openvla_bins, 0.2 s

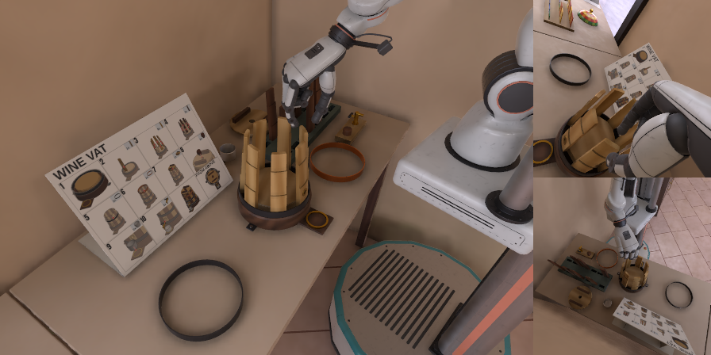R 97 -148 891, -1 74 67, -95 20 -23, 19, tips 21 38 177, 22 95 178, 9 62 105, -14 57 94, -30 56 84. Camera 1533, 0 -73 -68

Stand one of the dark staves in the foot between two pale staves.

128 125 124 128 128 128 37 128 128 128 128 128 128 128 128 128 128 128 128 128 128 128
